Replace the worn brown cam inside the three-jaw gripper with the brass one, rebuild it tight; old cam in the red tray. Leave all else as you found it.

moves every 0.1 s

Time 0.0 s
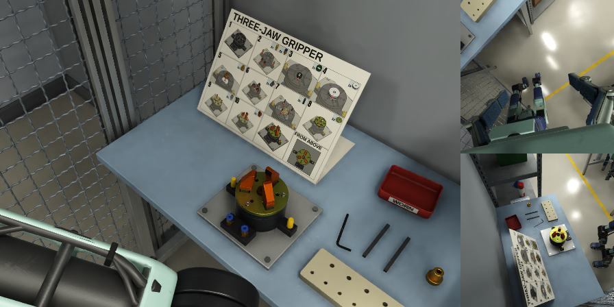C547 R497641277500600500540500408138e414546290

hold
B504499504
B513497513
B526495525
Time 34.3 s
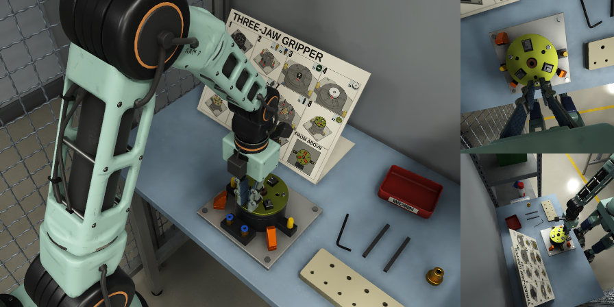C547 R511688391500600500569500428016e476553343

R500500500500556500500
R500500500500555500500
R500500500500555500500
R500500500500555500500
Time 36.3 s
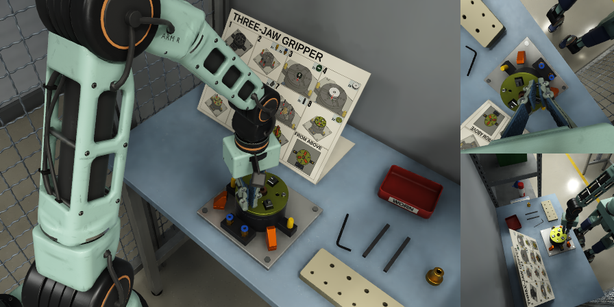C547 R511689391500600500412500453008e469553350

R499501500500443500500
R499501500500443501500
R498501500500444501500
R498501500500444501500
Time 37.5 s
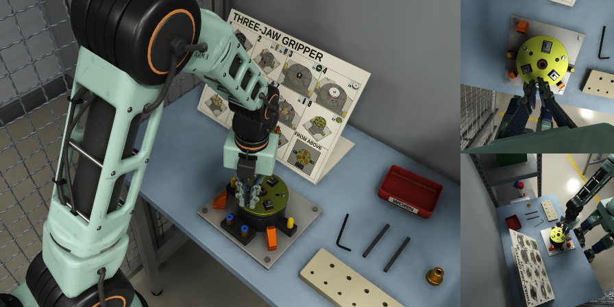C547 R511688392500600500599500486008e480553341

R499501497499443500500
R500501497499443500500
R500501497499444501500
R500501498500444500500
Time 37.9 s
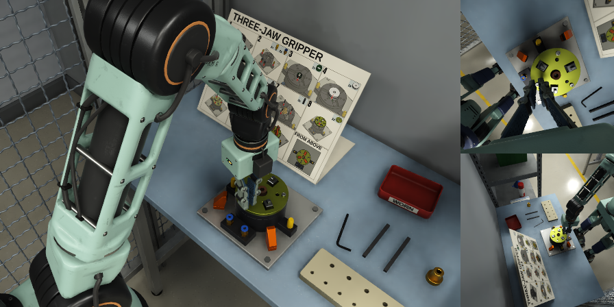C547 R511688392500600500576499565008e484554338

R500501498500445500500
R501501498499444500500
R501501499499444500500
R501501499500445500500
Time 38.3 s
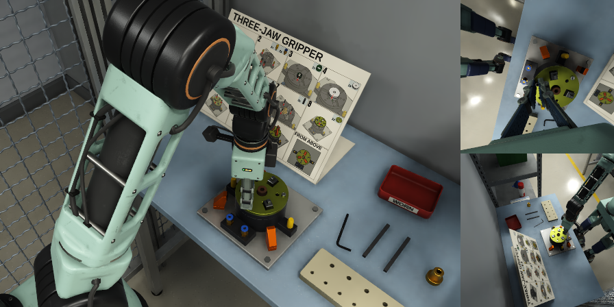C547 R511688391500600500503500600008e488555335

R501501499500447500500
R501501499500467500500
hold
hold
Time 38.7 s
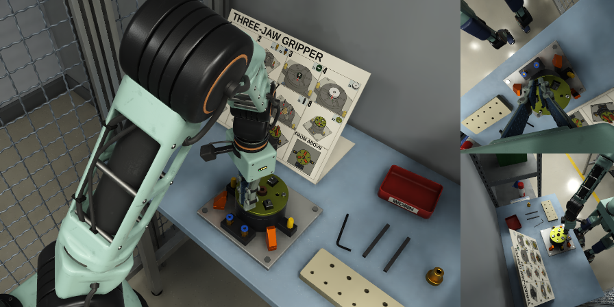C547 R511688391500600500455500589008e492556332

R501501500500500500500
R501501500500500500508
hold
R501500500
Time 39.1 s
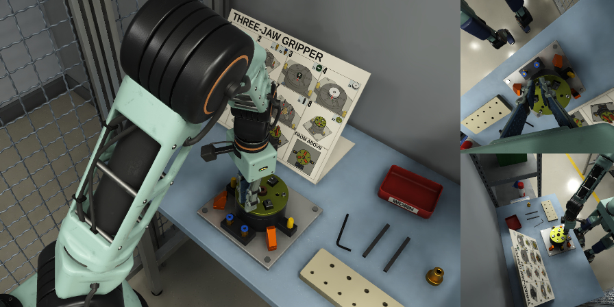C547 R511688391500600500454500589016e492556332

hold
R500499500500504500500
R500500500500523500500
R500500500500544500500
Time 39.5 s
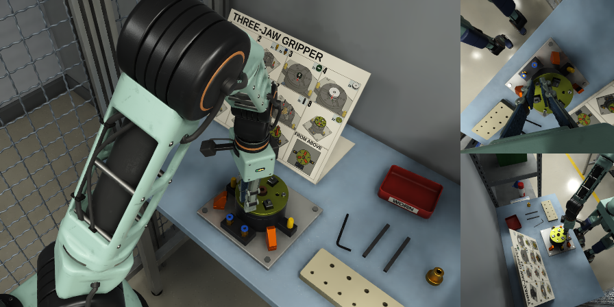C547 R511688391500600500477500597016e491555333

R500500500500554500500
R500500500500555500500
R500500500500555500500
R500500500500555500500
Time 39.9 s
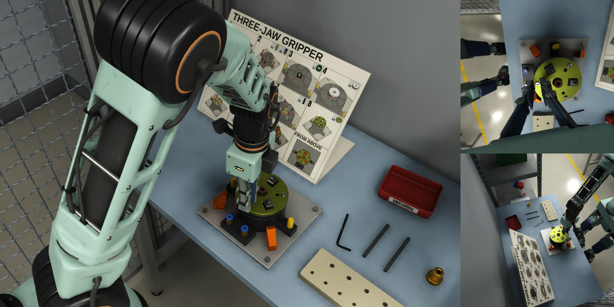C547 R511688391500600501557499582016e486554337

R500500500500556500500
R500500500499555500500
R500500500499555500500
R500500501500556500500
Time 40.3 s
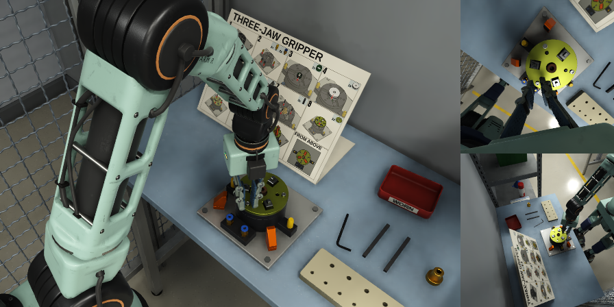C547 R511688391500600500597500524016e481553340

R500500500500555500500
R500500500500555500500
R500500500500556500500
R500500500500555500500
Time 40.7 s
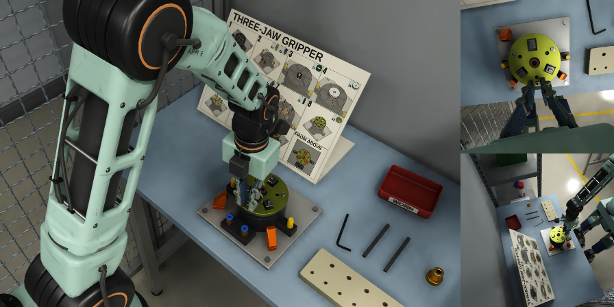C547 R511688391500600500576500436016e477553343

R500500500500555500500
R500500500500556500500
R500500500500556500500
R500500500500555500500
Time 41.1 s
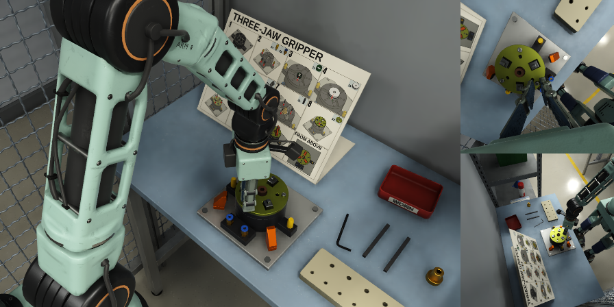C547 R511688391500600500503500400016e474553346

R500500500500555500500
R500500500500555500500
R500500499500555500500e495501504
R500500500500555500500
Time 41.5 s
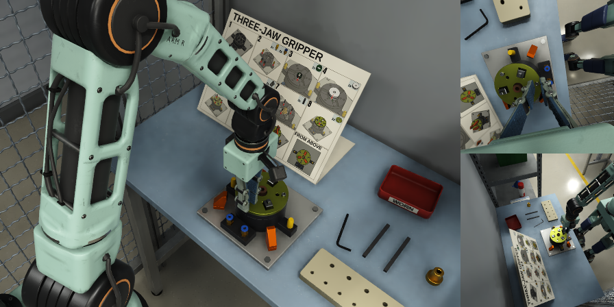C547 R511688391500600500427500431016e471553348

R500500500500555500500
R500500500500554500500
R500500500500554500500
R500500500500551500500
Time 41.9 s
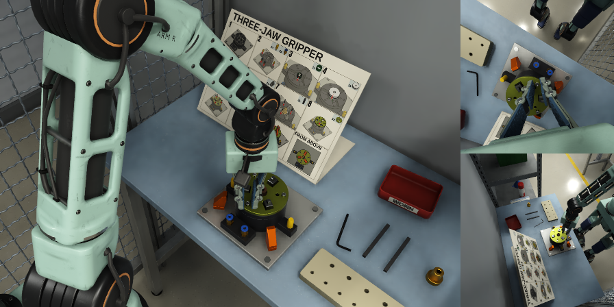C547 R511688391500600500400500506016e467553351

R500501500500533500500
hold
R500501500500502500500
hold
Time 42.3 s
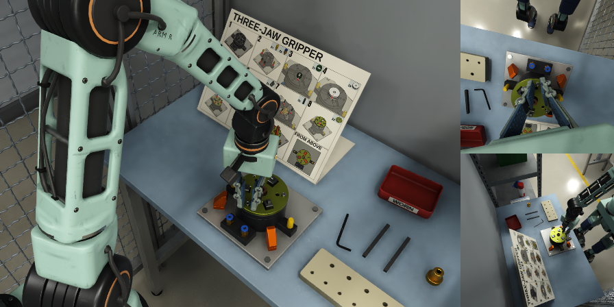C547 R511689391500600501403499526016e466554352

R500501500500500500491
hold
R500501500
hold
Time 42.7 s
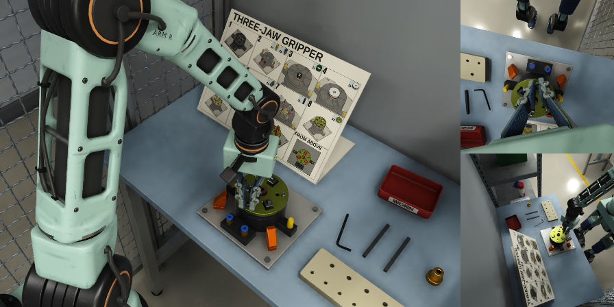C547 R511689391500600501403499526009e466554352

hold
R500501501500499500497
R500501501500487500500
R500501501500465500500
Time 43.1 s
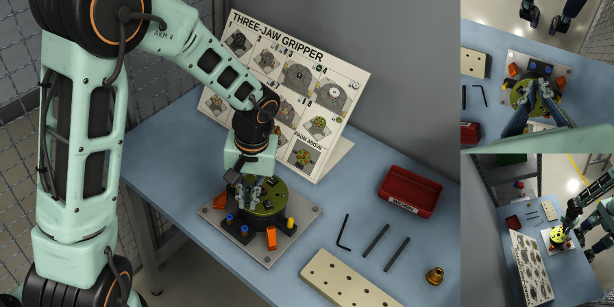C547 R511689391500600500401500511009e466554352

R500501501500449500500
R500501501500444500504
R499501503500442500500
R498501503499443501500
